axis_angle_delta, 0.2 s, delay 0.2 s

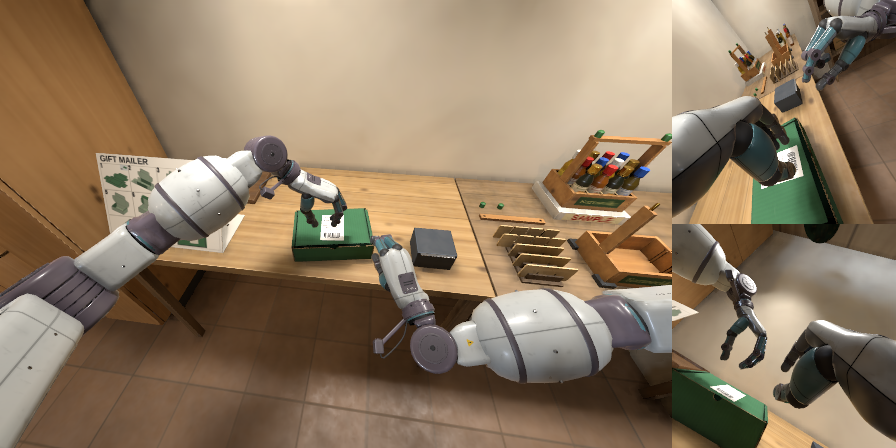R 583 -153 956, 89 14 -44, 44 7 90, 13, tips 21 34 154, 23 82 155, 8 54 93. L 715 -29 944, 2 -6 -100, -2 100 -6, 34, tips 21 -31 154, 30 -85 155, 6 -85 154. Base. Head -6 45. Camera 193 -10 1455, 70 -7 -71, -10 -99 0

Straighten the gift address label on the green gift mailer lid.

right position: -1.3 -4.0 1.8; rotation: -0.15 0.89 0.43 3.5; gripper: 3.8; thumb: 0.0 -1.7 0.0; index: -0.2 1.8 0.0; middle: 0.0 0.0 0.0
left position: -4.2 8.2 3.3; rotation: -0.53 -0.11 0.84 16.0; gripper: 6.7; thumb: 0.0 1.8 0.0; index: 0.0 -1.8 0.0; middle: 0.0 -1.8 0.0
base: 0.0 0.0 0.0
